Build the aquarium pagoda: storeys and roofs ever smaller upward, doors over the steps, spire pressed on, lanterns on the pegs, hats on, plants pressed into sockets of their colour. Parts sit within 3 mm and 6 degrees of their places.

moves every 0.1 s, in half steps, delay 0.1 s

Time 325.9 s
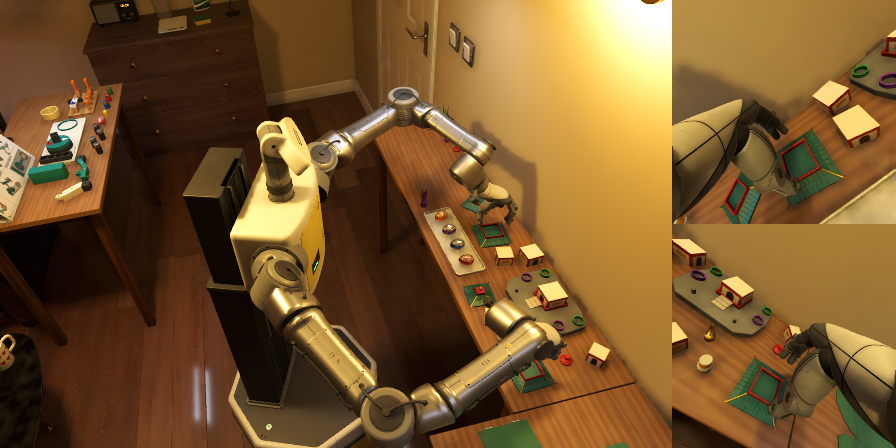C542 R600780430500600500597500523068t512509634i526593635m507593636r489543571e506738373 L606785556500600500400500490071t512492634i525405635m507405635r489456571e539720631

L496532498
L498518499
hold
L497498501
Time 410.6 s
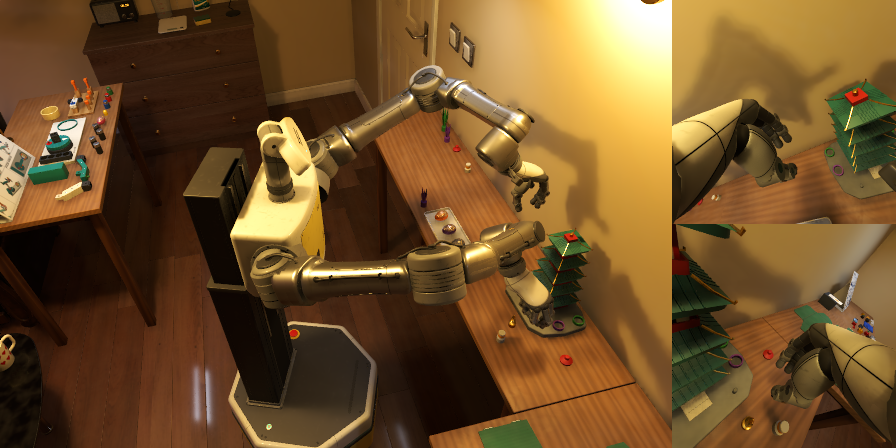C542 R605773457511599504553497415028t515528635i525572636m507573636r489544572e533685418 L610733518504600496407502463033t515474634i526425635m507425635r489456571e554682589

R470516552504534502500e522514557 L466526598497484501500
R476526538503524499500 L474530600497484501500
R484532524502514501500 L482532601496484498500
R492522510502508501500 L491532600496486498500
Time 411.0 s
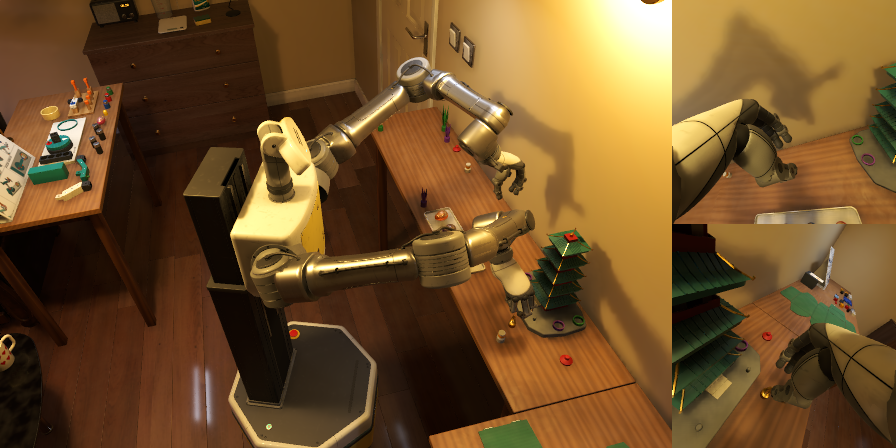C542 R600778467512599504533499406028t515528635i525572636m507573636r489544572e537687429 L604739539505600493412501452033t515474634i526425635m507425635r489456571e547685608

L496534598498486499500
R497500497500500500500 L495534600498486499500
L495532600498486499500
L495532600498484499500
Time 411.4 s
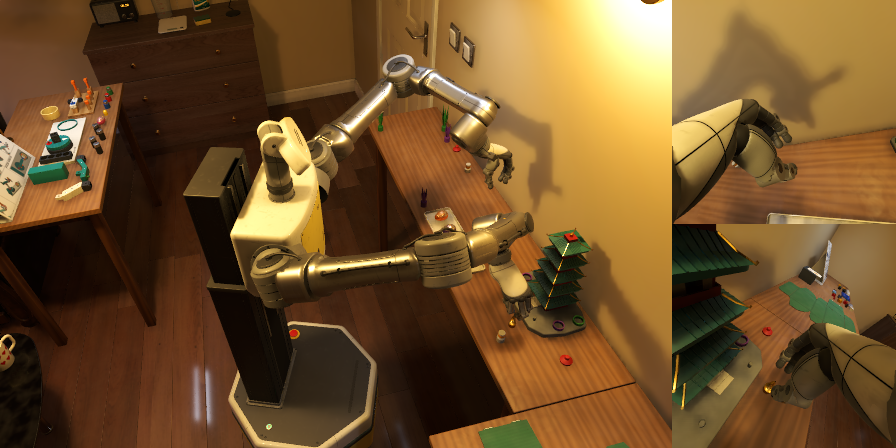C542 R599780468512599504531500405028t515528635i525572636m507573636r489544572e538689431 L603747561507599491418501443033t515474634i526425635m507425635r489456571e537689625

R498498499 L496532598496484498500
L495534600497486497500
L495532600497486497500
L496532598497486497500
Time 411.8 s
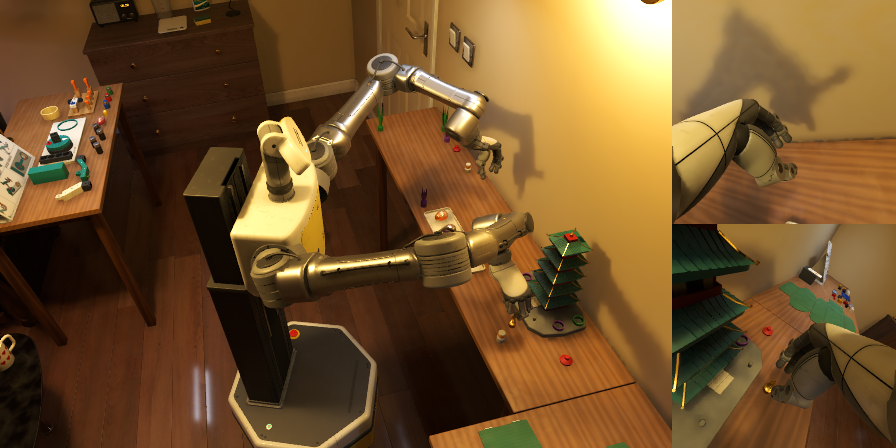C542 R599780468512599504531500405028t515528635i525572636m507573636r489544572e538689431 L603755583510599489424500435033t515474634i526425635m507425635r489456571e525693637

L496532598497484497500
L496532598499484497500
L496532598499486497500e458504524
L496532598497486497500e458502522
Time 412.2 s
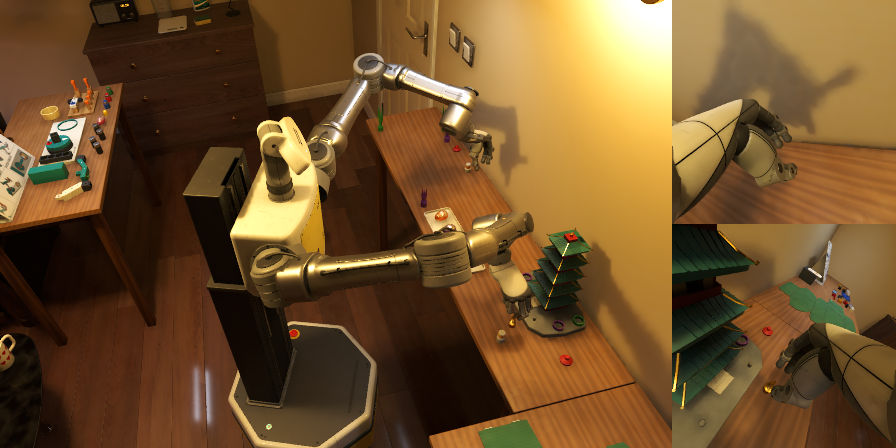C542 R599780468512599504531500405028t515528635i525572636m507573636r489544572e538689430 L603762604512599488432500427033t515474634i526425635m507425635r489456571e513696646

L496530598497486497500
L495532600497484497500
L495532600498484495500
L496530594500486496500
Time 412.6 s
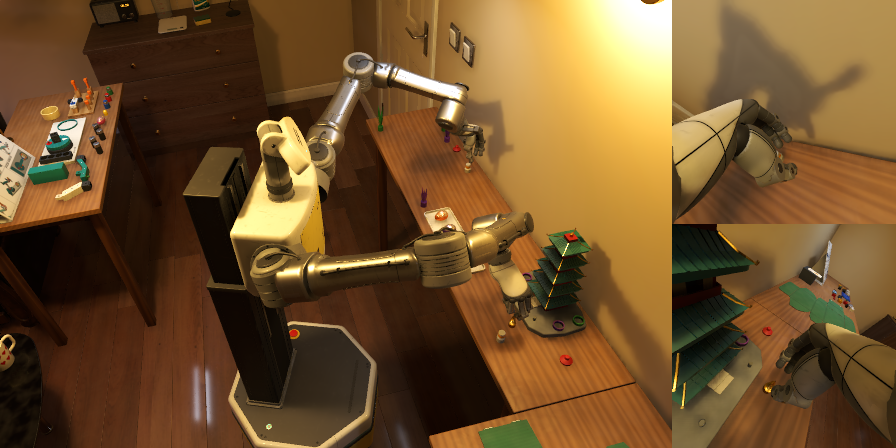C542 R599780468512599504531500405028t515528635i525572636m507573636r489544572e538689430 L602770626516598487441499419033t515474634i526425635m507425635r489456571e504697650

L495530580500488496500
L496532557499492497500
L496534531501496498500
L498522510501498498500
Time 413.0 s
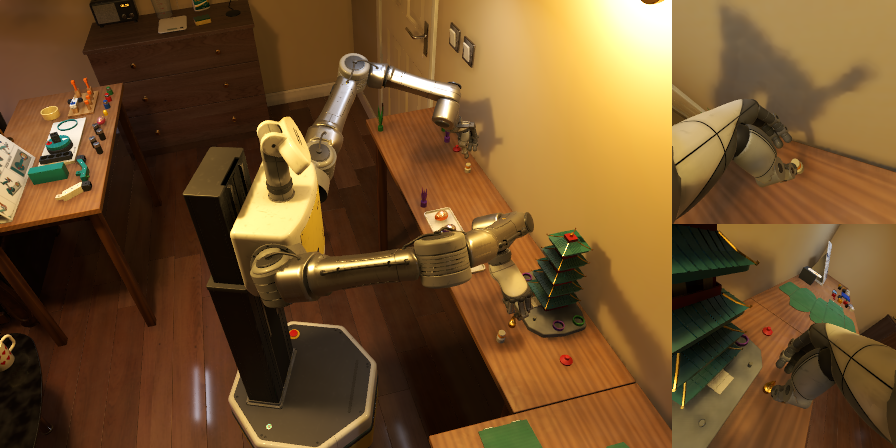C542 R599780468512599504531500405028t515528635i525572636m507573636r489544572e538690430 L602777642518597487447499415033t515474634i526425635m507425635r489456571e500698652

hold
hold
hold
L498496499
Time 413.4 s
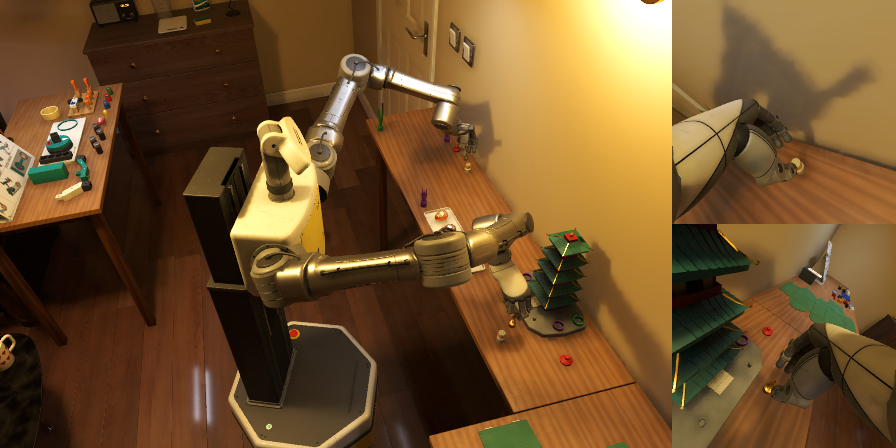C542 R599780468512599504531500405028t515528635i525572636m507573636r489544572e538690430 L602779643519597488447500415033t515474634i526425635m507425635r489456571e500699652

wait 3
R497498497 L497496497
L498496495
hold
hold
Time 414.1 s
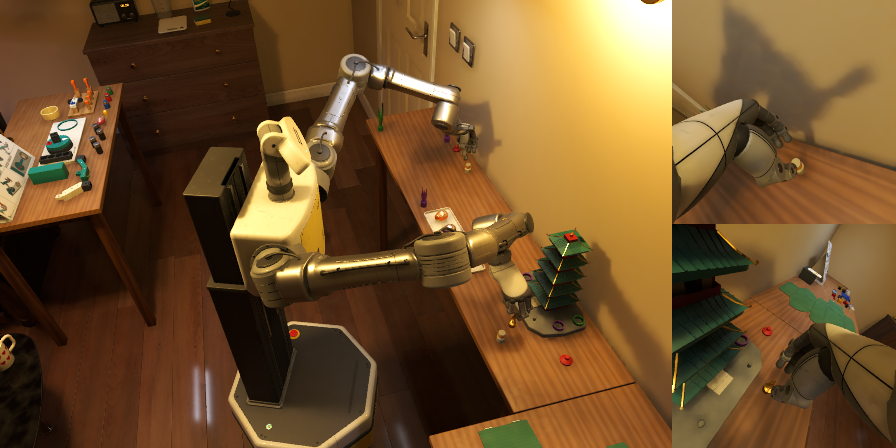C542 R599780468512599504531500405028t515528635i525572636m507573636r489544572e538689430 L602779642519597488447500415033t515474634i526425635m507425635r489456571e500699652

hold
R498516495
R499536493
R500550496
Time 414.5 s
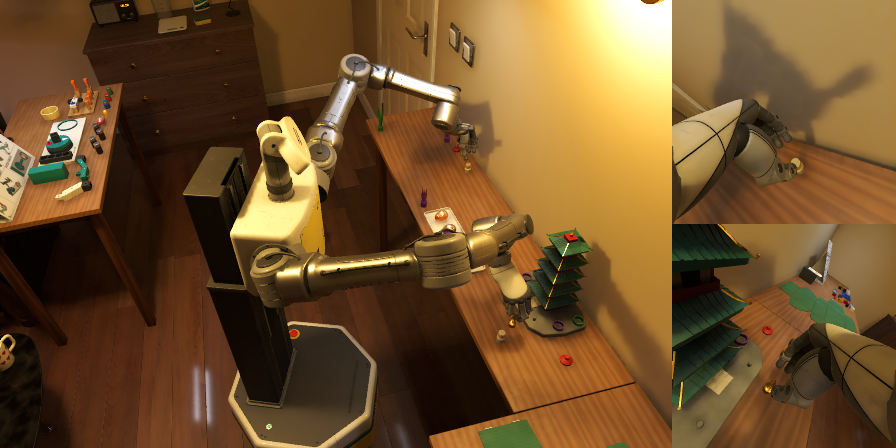C542 R599782467512599504531500405028t515528635i525572636m507573636r489544572e538690430 L602779642519597488447500415033t515474634i526425635m507425635r489456571e500699652

R499550497
R499542497
R499530497 L496496498
R496516498
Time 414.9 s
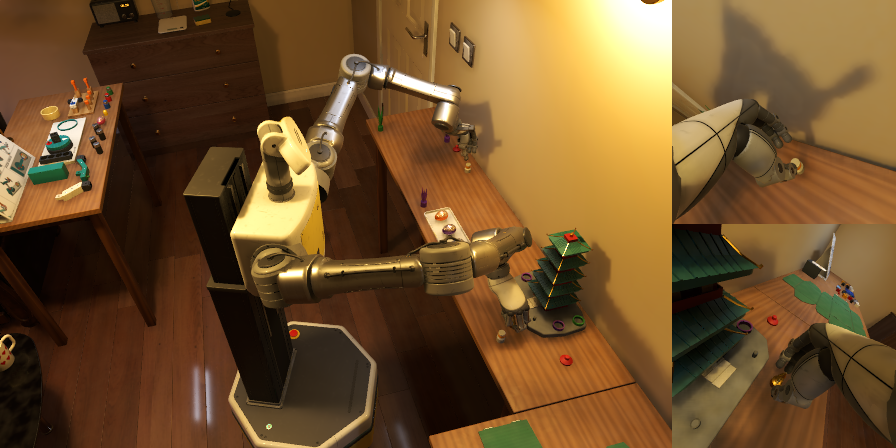C542 R600793467512599504531500405028t515528635i525572636m507573636r489544572e541697431 L602779642519597488447500415033t515474634i526425635m507425635r489456571e500699652

R496506498
hold
R498498499
Rt501503500i500496500m500498500
Rt501506500i500493500m500494500
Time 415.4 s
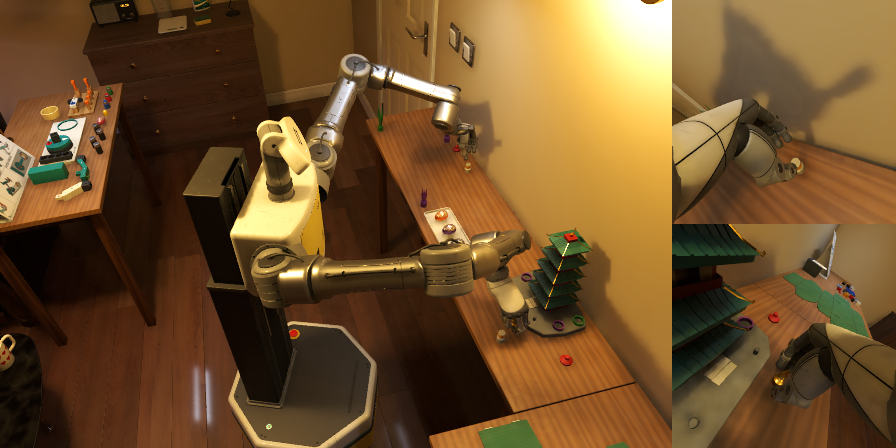C542 R600794467512599504531500405028t515528635i525572636m507573636r489544572e541698431 L602779642519597488447500415033t515474634i526425635m507425635r489456571e500699652

Rt501506500i500493500
Rt501505500i500493500m500494500
Rt501505500i500494500m500494500
Rt501505500m500494500
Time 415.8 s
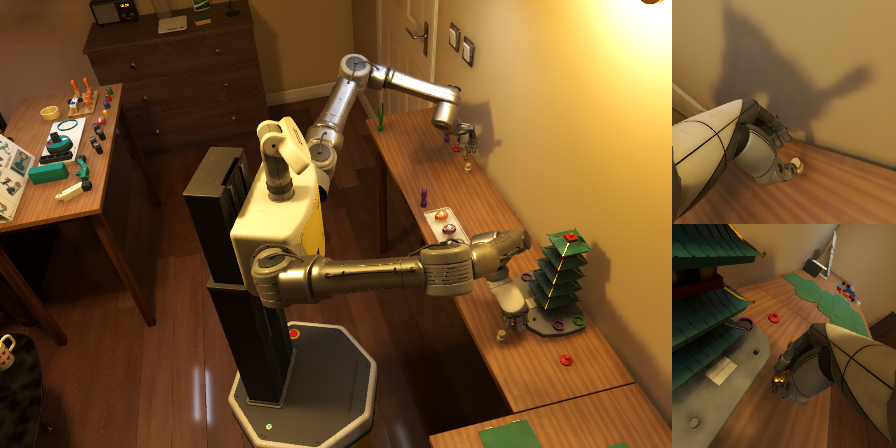C542 R600794467512599504531500405015t516535635i525564636m507567636r489544572e541698431 L602779642519597488447500415033t515474634i526425635m507425635r489456571e500699652

Rt500501499i500497499m500499499
Rt501510496i499494497m500496497r500500498
Rt502519493i498490496m500492495r500500497
Rt503525490i497488495m499489495r500500497
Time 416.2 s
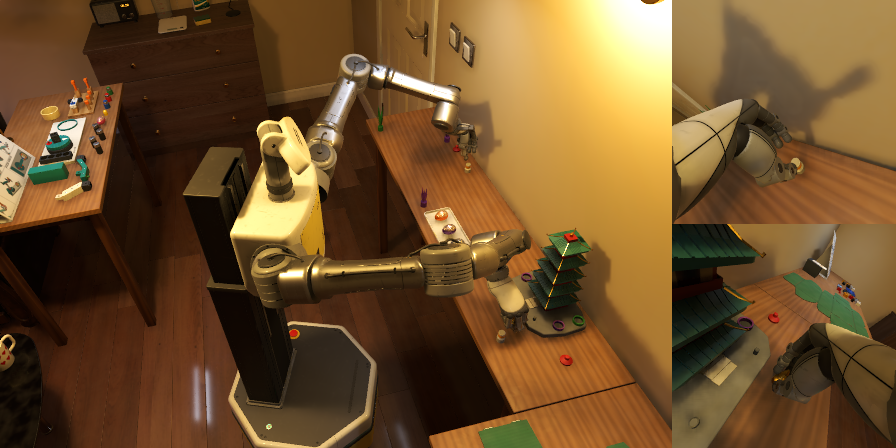C542 R600794467512599504531500405009t516537634i526560636m507563635r489544571e541698431 L602779642519597488447500415033t515474634i526425635m507425635r489456571e500699652

R498496499t502524490r500500497
R498480499t502523491i498488495r500500497
R501460498500498500500t502521492i498487495m500489495r500500497
R506440496t500513496i498491497m500492496r500500497
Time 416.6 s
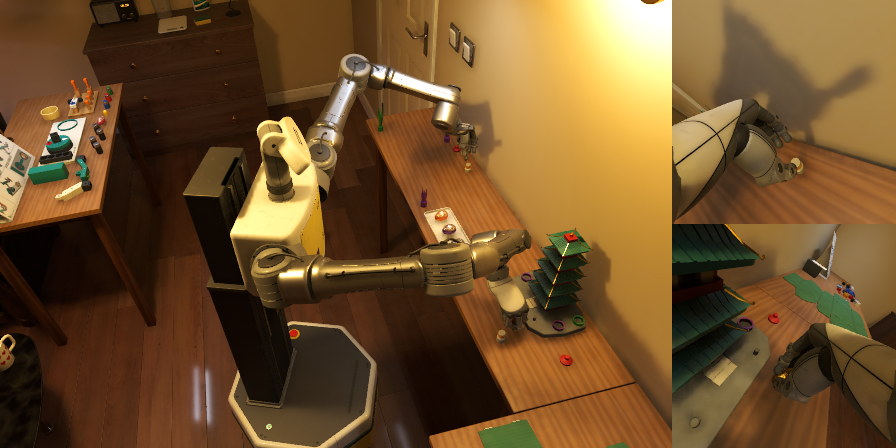C542 R600793467512599504531500405005t517541633i525560635m506563635r489544567e541697431 L602779642519597488447500415033t515474634i526425635m507425635r489456571e500699652

R511424494500496500500t500513496m500491496r500501497
R518412494500494500500t500514495m500490495r500501497
R524406495500492500500t500515495i498491497m500490496r500501497
R526402494500492500500t500515495
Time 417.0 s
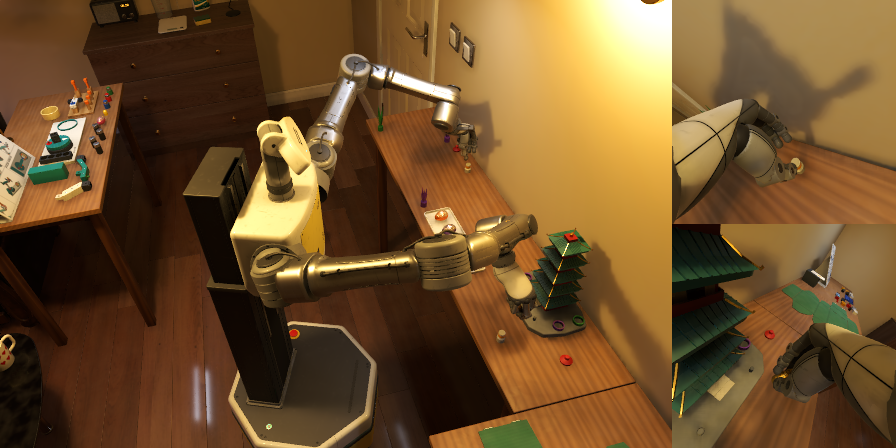C542 R602777466511599504534500406005t517540633i526559635m506563635r489545563e538689429 L602779642519597488447500415033t515474634i526425635m507425635r489456571e500699652

R526400494500492500500t500515495r500501498
R527400492500492500500t500516494r499502499
R525402493501494498500t500516494
R526402494501494498500t500516494
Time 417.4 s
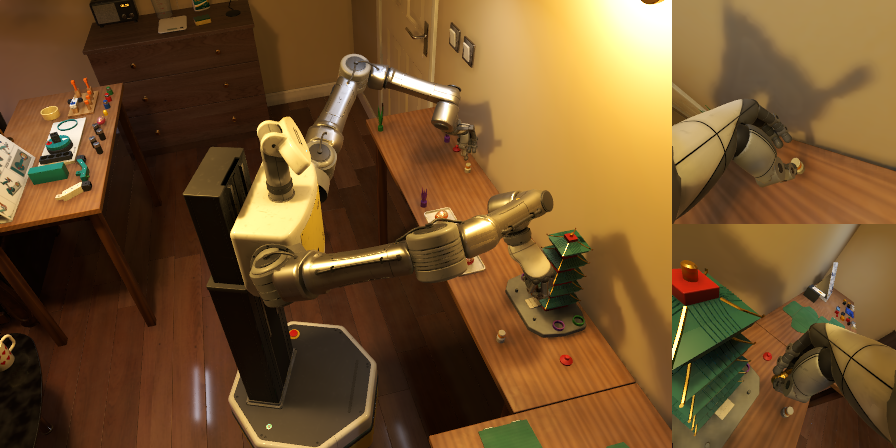C542 R609756465511599505540500408005t517540634i526559635m506562636r489546560e534680428 L602779642519597488447500415033t515474634i526425635m507425635r489456571e500699652

R529402499500492500500t500517494i498491496m500490495
R531406509500492500500t500517494
R536412522501490498500t500518493i497490496m500489494
R542424539501490498500t500520492m499488494
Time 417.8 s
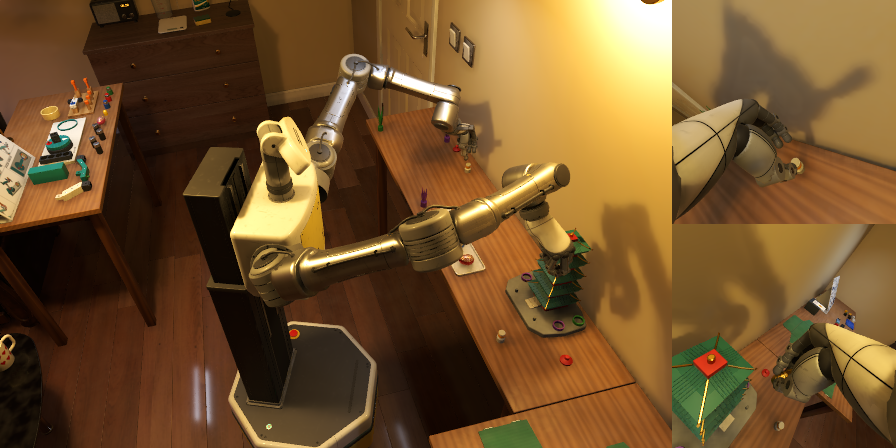C542 R615735466510599505545500411004t517540634i526558635m507563636r488547560e531674431 L602779642519597488447500415033t515474634i526425635m507425635r489456571e500699652

R544436555501492498500t501522491i497489495m499487493
R542450565499492497500t501522491i497488495
R539466564499494497500t500522491
R528494546499496497500t500522491
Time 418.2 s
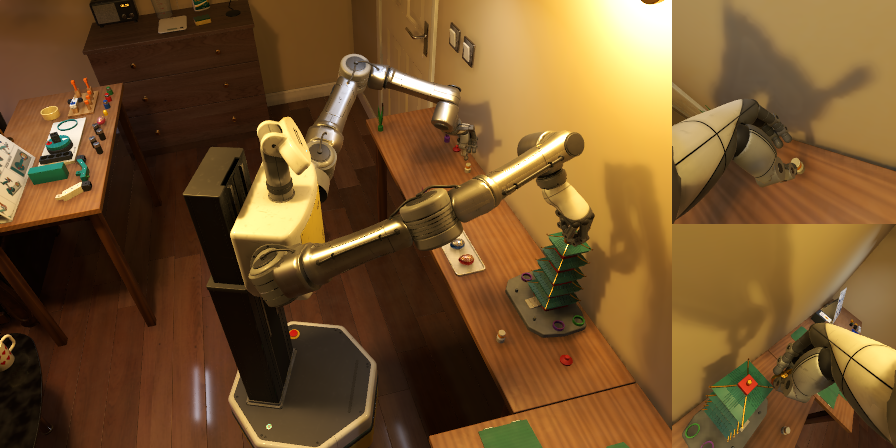C542 R624722475510599507550501413004t517540633i526559635m506563635r488547560e534675446 L602779642519597488447500415033t515474634i526425635m507425635r489456571e500699652

R516514528t500521491
R506514511501498498500t500521491
Rt500521491
Rt500521492
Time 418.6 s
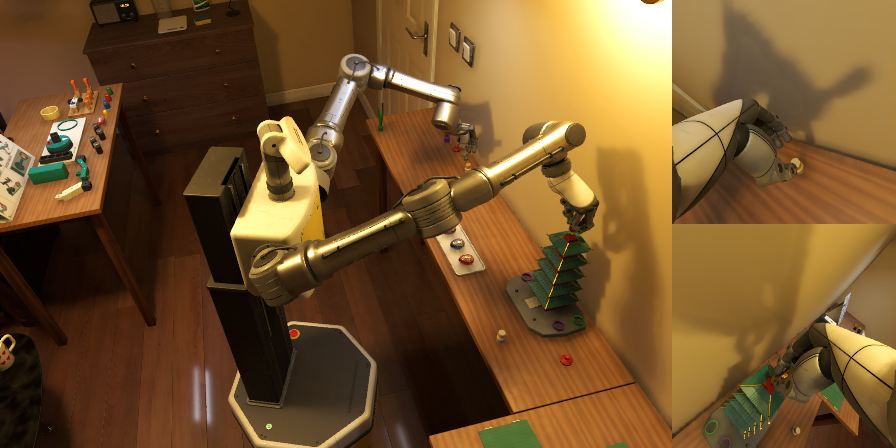C542 R630722484510599506552500415004t517540633i525559635m506563635r488547560e536680457 L602779642519597488447500415033t515474634i526425635m507425635r489456571e500699652

Rt500521492
Rt500521492
R497500497t500521491
Rt500521491
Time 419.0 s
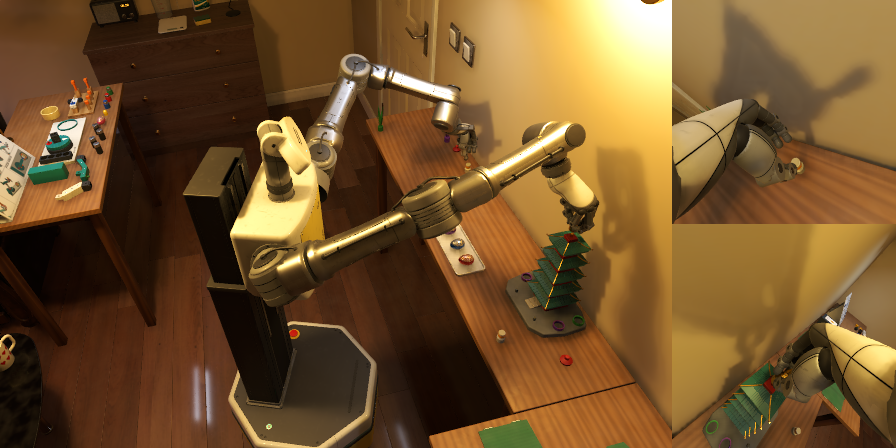C542 R630722485510599506553500415004t517540633i525559635m506562635r488547560e536679457 L602779642519597488447500415033t515474634i526425635m507425635r489456571e500699652

Rt500521491
R494498498t499521492
R494498498t499521492
R495498496t499521492
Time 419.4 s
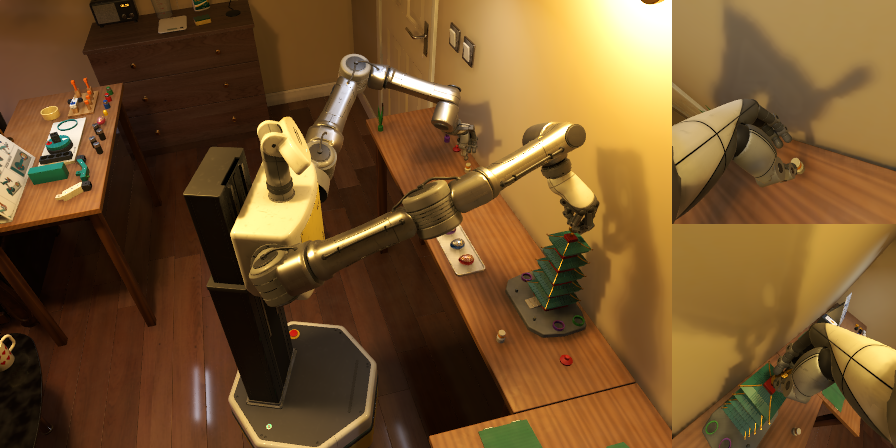C542 R630722484510599506553500415004t517540633i525559635m506562635r488547560e536679457 L602779642519597488447500415033t515474634i526425635m507425635r489456571e500699652

Rt499521492
Rt499521492
Rt499521492
R496500498496500500500t499521492
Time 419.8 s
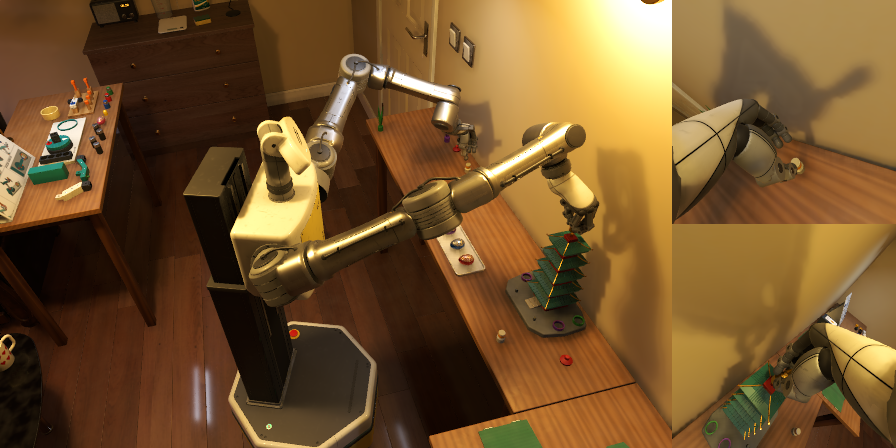C542 R630722484510599506553500415004t517540633i525559635m506562635r488547560e536679456 L602779642519597488447500415033t515474634i526425635m507425635r489456571e500699652

R498504499487500505500t499521492
R500504500482500508500t499521492
R499504502485500505500t499521492i498489496
R496506498492500503500t498521492
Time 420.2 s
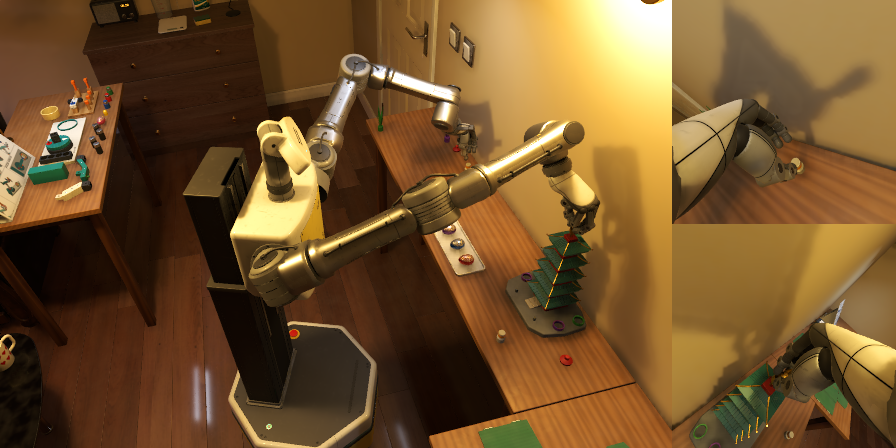C542 R630723484506600497553494415004t517540633i525559635m506562635r488547560e537682463 L602779642519597488447500415033t515474634i526425635m507425635r489456571e500699652

R496512494t498520492
R495516496t498520492i497490496
R494516500t498520493
R492514499t498519493
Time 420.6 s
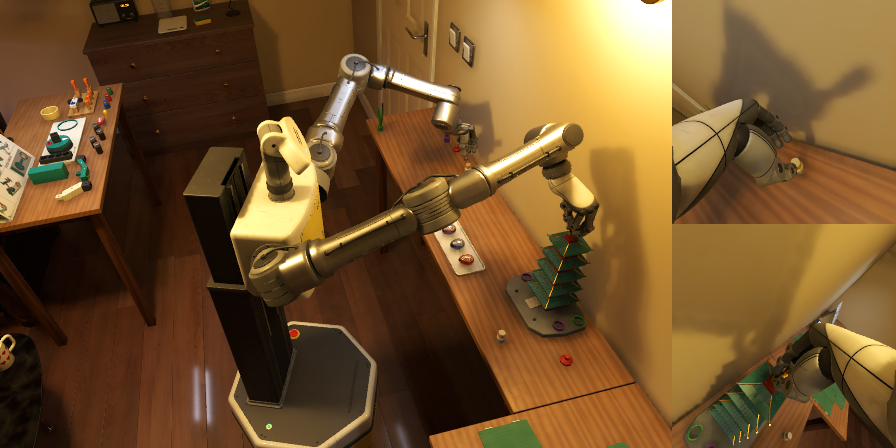C542 R630726484505600495553493416004t517540633i526558635m507562635r488547560e537684465 L602779642519597488447500415033t515474634i526425635m507425635r489456571e500699652

R494512498t498519493
R494514498t498519493
R496518498500500500500t498519493
R497518497t498519493
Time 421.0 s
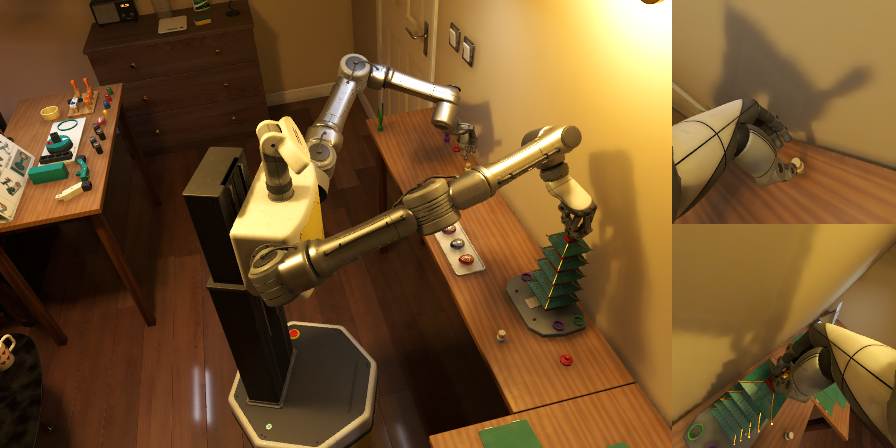C542 R630727484506600495553493416004t517540634i526558635m507562635r488547560e537684464 L602779642519597488447500415033t515474634i526425635m507425635r489456571e500699652

Rt498521493
R498512499t498522491i497489495m499486493
R498504499t498523491
R496500498t498522491
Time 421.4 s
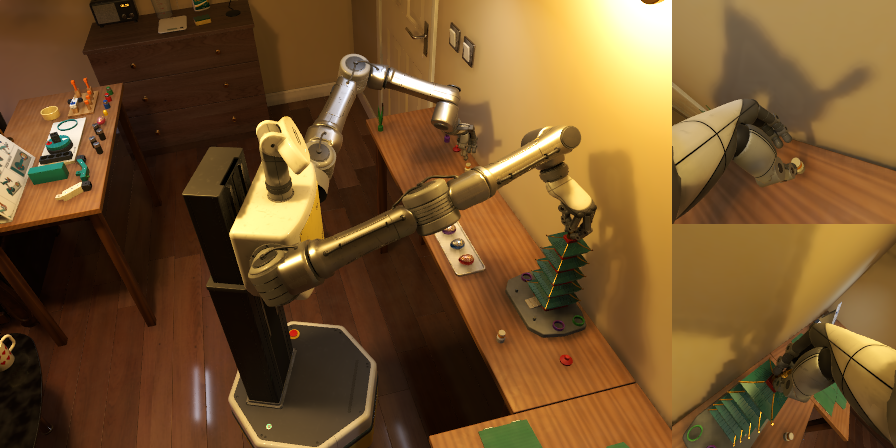C542 R630727484506600495553492416004t517540634i526558635m506563635r488547560e537684464 L602779642519597488447500415033t515474634i526425635m507425635r489456571e501699652

Rt498522491m500485493
Rt498522491
Rt498522491
Rt498522491
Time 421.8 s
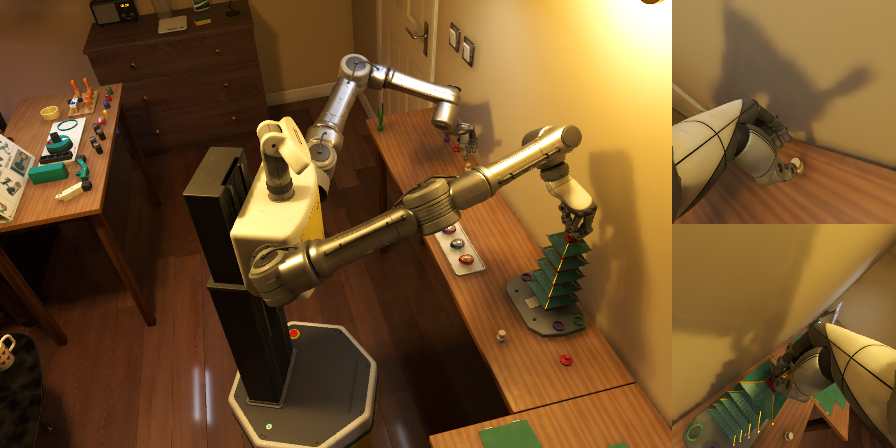C542 R630727484506600495553492416004t517540634i526558635m507563635r488547560e537684464 L602779642519597488447500415033t515474634i526425635m507425635r489456571e500699652

Rt498522492
R496502498t498522492m499485493
R496500500t497522492i497489496
Rt497521491m499486493
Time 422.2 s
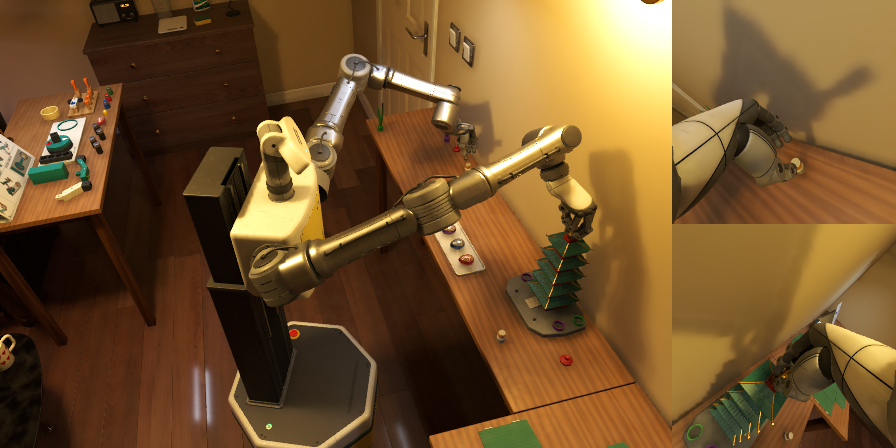C542 R630727484506600495553492416004t517540634i526558635m507563635r488547560e537684464 L602779642519597488447500415033t515474634i526425635m507425635r489456571e500699652

Rt497520492i497490496m499487494
R496502498t497518493i498490496m500488494
Rt496517494i498491497
Rt496517494
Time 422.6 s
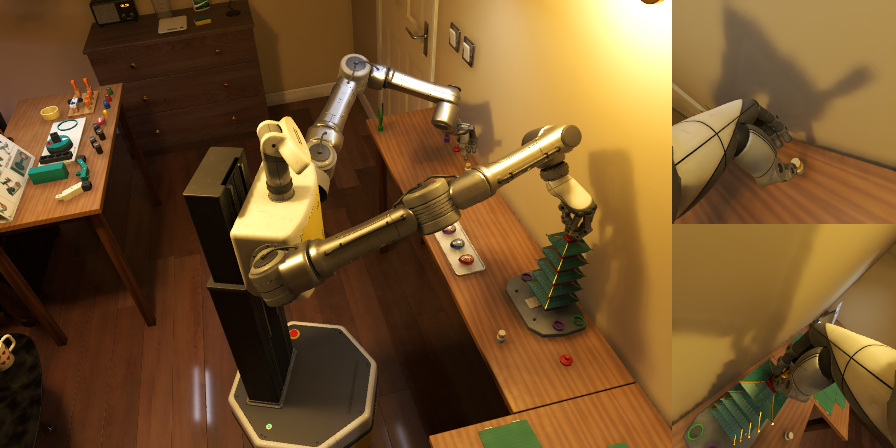C542 R630727484506600495553492416004t517540634i526558635m507563635r488547560e537684464 L602779642519597488447500415033t515474634i526425635m507425635r489456571e500699652

Rt496517494
Rt497513495i498494497m499491496 Lt500499500i500502500m500502500
Rt499505499i499498499m500497499 Lt500498500i499501500m500501500
Rt500499500i500501500m500501500 Lt500493499i499504499m500503499r500500498
Lt500498500i500501500m500501500r500501500
Ri500501500m500501500 Lt500496500i500502500m500502500r500500499
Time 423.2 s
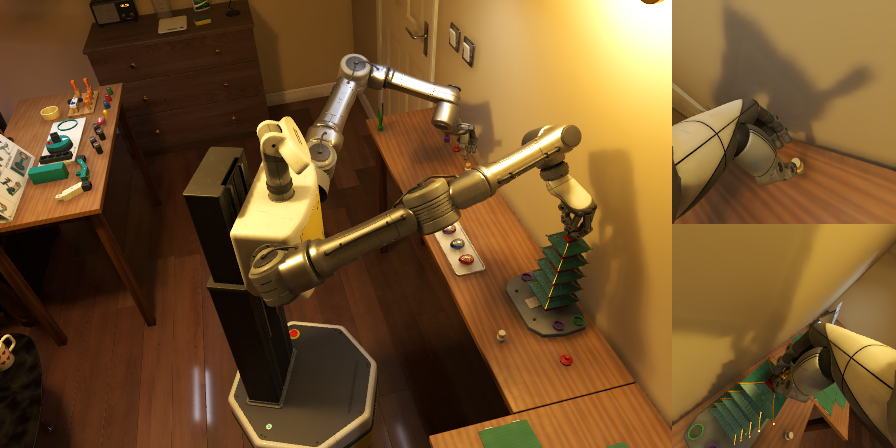C542 R630727485506600495553493416006t517538634i526559636m507563635r488547560e537684464 L602779642519597488447500415029t515471634i525427635m507426635r489456571e500699652

Rt500499500i500501500m500501500 Lt500502501i500499501m500500501r500500501
Rt500497500i500503500m500503500
Rt499493500i500509500m500507500r500499503
Rt498489500i500516500m500511500r501497507 Lt500501500
Rt499494500i499512499m500506500r501497507
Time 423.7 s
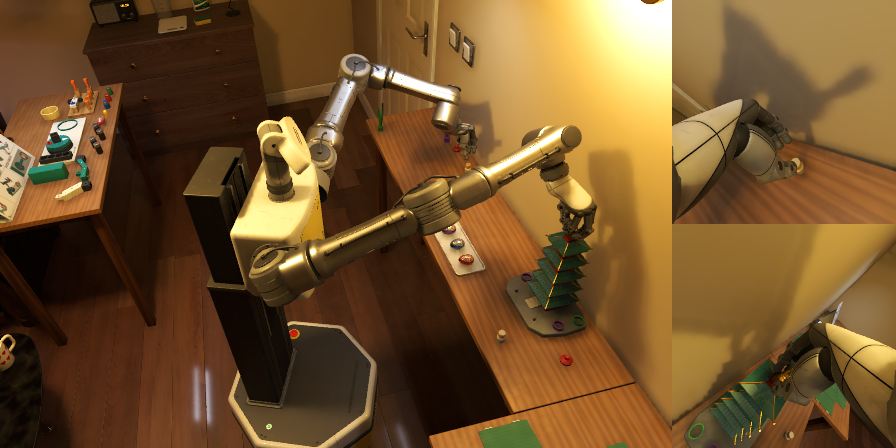C542 R630728485505600495553493416019t516533634i526566636m507569635r489546562e537684464 L602779642519597488447500415028t515471634i525427636m507427636r489457571e500699652

Rt500498500i499504500m500501500r500498506
Rt500501500r500499504
R494494498t500501500i500498500r500500503 L498500499
R495480496 L499514497
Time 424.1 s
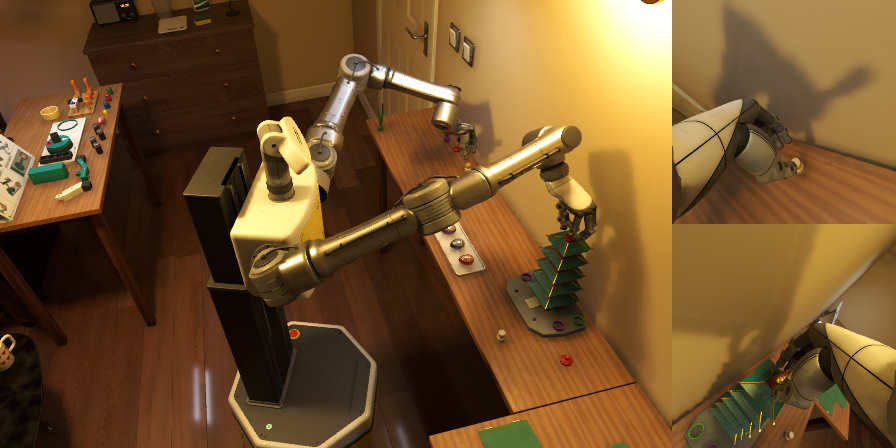C542 R630727485505600495553493416028t515529634i525573636m507573635r489543570e537684464 L602779642519597488447500415028t515471634i525427636m507427636r489457571e500699652

R496462494 L499530497
R494448484 L499540497
R489446469503498499500 L498544499500498500500
R485460448505496498500 L497538497
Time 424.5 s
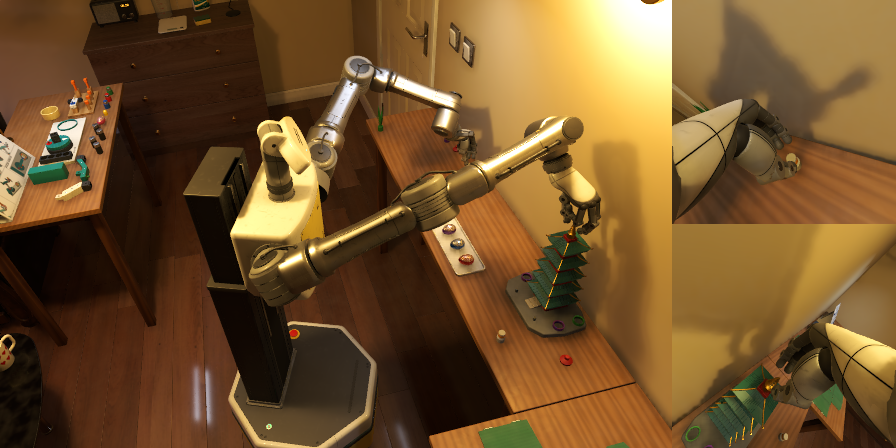C542 R630719483506600495553493416027t515529634i525572635m507573635r489544571e536682465 L602786642519597488447499415028t515471634i525427636m507427636r489457571e502700652

R483478430505494498500 L497526497
R484488424508494497500 L497512497
R483494426507494499500
R483498426507494499500
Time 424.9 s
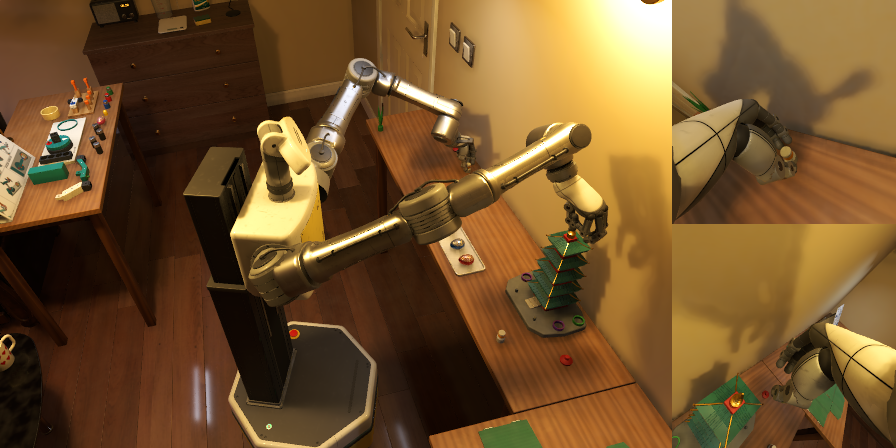C542 R627715468508600500557495418027t515529634i525572635m507573635r489544571e533673447 L602792642519597488448500415028t515471634i525427636m507427636r489457571e505702651

R483498426507494499500
R484498424507494499500
R485498427507494499500e477494434
R486498434507496499500
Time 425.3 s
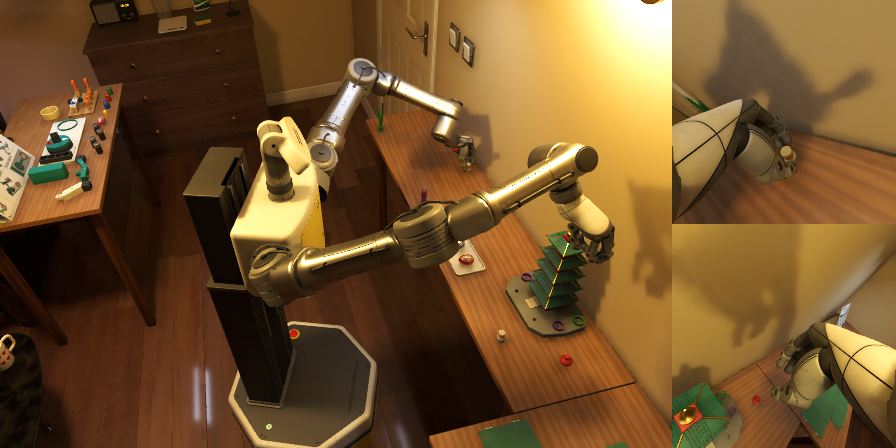C542 R624715453509599505560498420027t515529634i525572635m507573635r489544571e529670429 L602792642519597488448500415028t515471634i525427636m507427636r489457571e505703651

R487496447504496500500
R492498468
hold
hold
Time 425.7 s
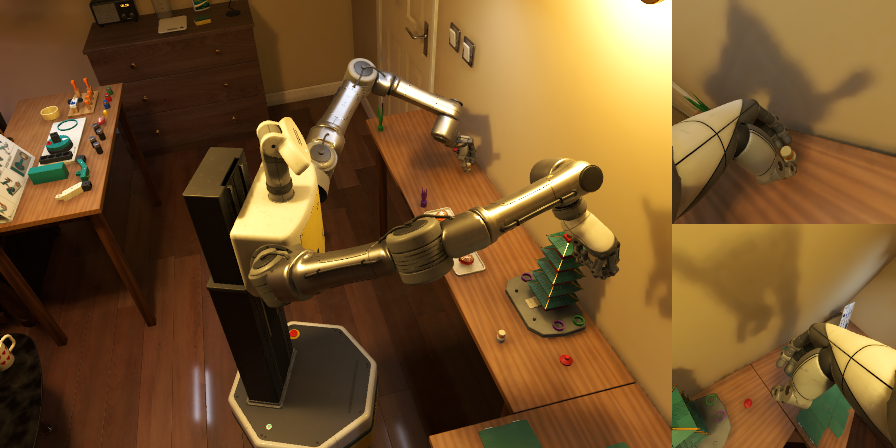C542 R623715444509599508562500422027t515529634i525572635m507573635r489544571e525669418 L602792642519597488448500415028t515471634i525427636m507427636r489457571e505703651

hold
hold
hold
Lt501496500i500505500m500504500
R496498498 Lt501494500i500507500m500506500
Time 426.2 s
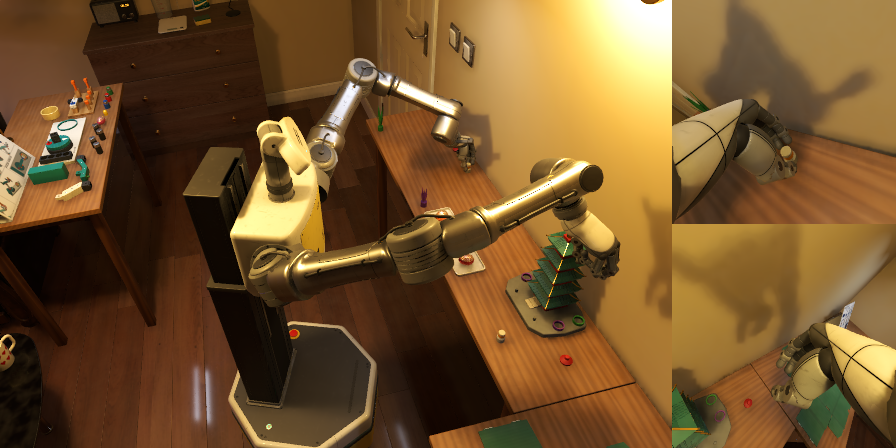C542 R623715444509599508562500422027t515529634i525572635m507573635r489544571e525669418 L602792642519597488448500415028t515471634i525427636m507427636r489457571e505703651

Li500507500m500506500
R496498498501500498500 Lt501495500i500506500m500506500
Lt501496500m500505500
Lt500498499i500503499m500502499
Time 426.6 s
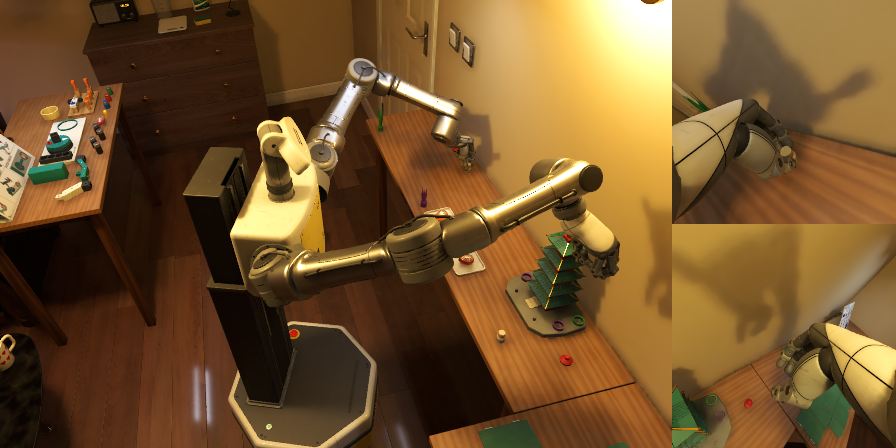C542 R623715444510599508562500422027t515529634i525572635m507573635r489544571e524669418 L602792642519597488448500415014t516465634i525436636m507435636r489457571e505703651

Lt500493498i499505498m500503498r500500498
Lt501488496i499506497m500505497r500500497
L497486497t501486496i499506498m500506498r500500497
L499468493t501486496i499506498m499506497r500500497
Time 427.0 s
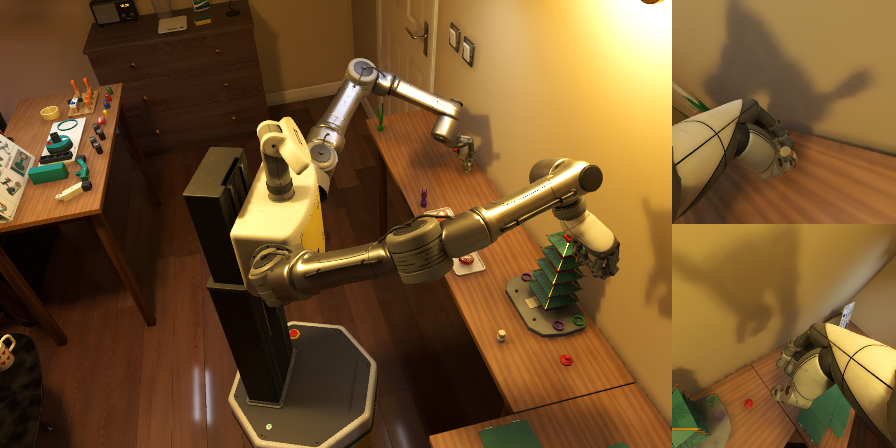C542 R623715444510599508562500422027t515529634i525572635m507573635r489544571e524669418 L602792642519597488448500415011t516464634i525437635m507436635r489457569e505703651

L500462474t501489497m499506498r500500497
L500468444t500490497r500500497e520490489
L501478418t500489497r500499497
L502486401t501488496i499507498m500506497r500499497
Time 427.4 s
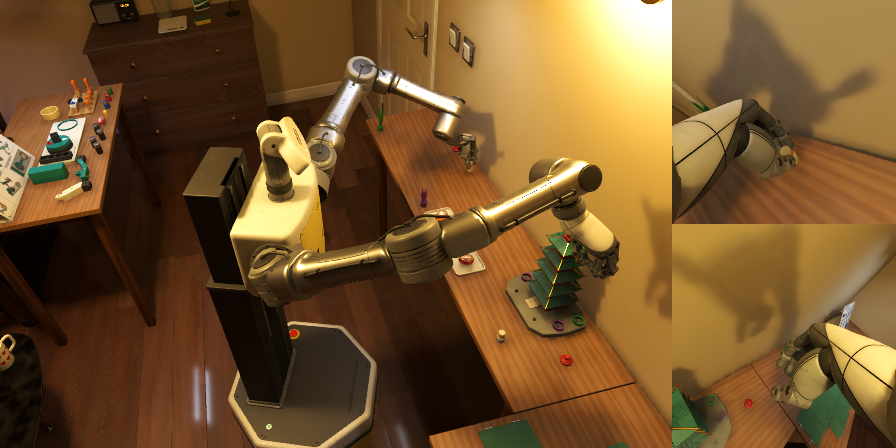C542 R623715444510599508562500422027t515529634i525572635m507573635r489544571e524669418 L602786636519597488448500415010t516463634i526437635m506436635r489457566e505701651

L502492395502498501500t501488496r500499497
L501494392t500488496r500499497
L502492390500498500500t500488496
L501494392t500488496r500499499
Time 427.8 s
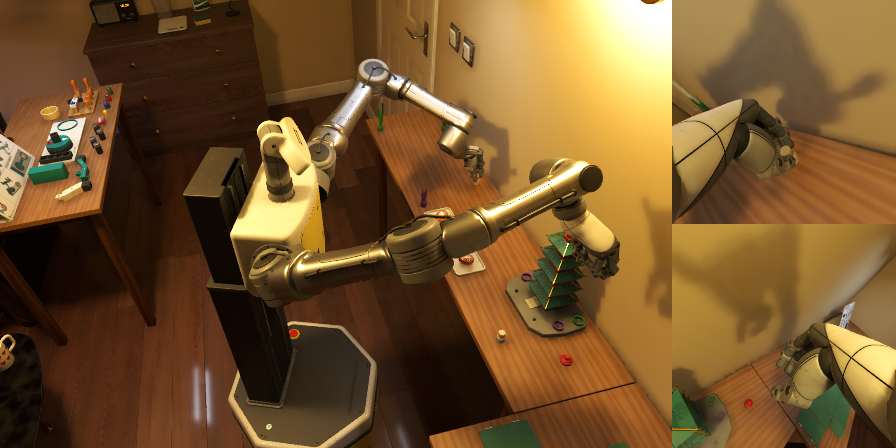C542 R623715444510599508562500422027t515529634i525572635m507573635r489544571e524669418 L603784611520597489449500414010t516463634i526437635m507436635r489455561e515701646

L503492393t500488496r500499499
L503492393t500488496e572506446
L501494392499498502500t500488496
L501492392t500488496
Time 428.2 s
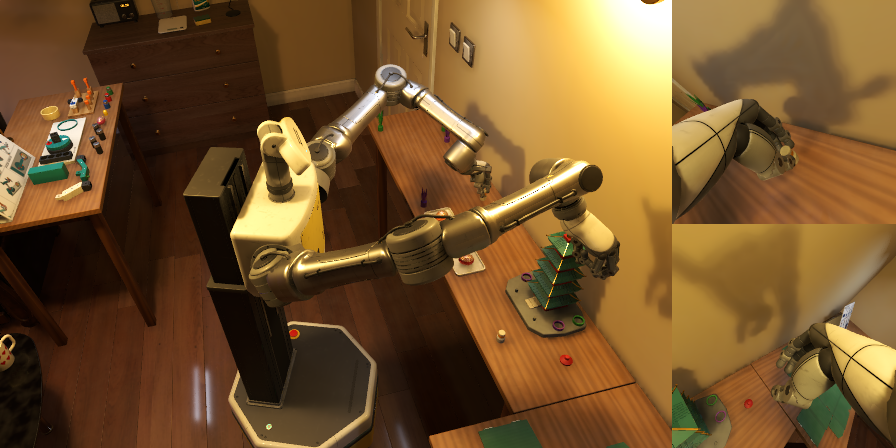C542 R623715444510599508562500422027t515529634i525572635m507573635r489544571e524669418 L605783589520597489449500414010t516462634i526437636m507436635r489454560e529703637

L501492392t500488496
L501492392500500500500t500488496
L501494394t500488496
L501494394t500488496i498508497
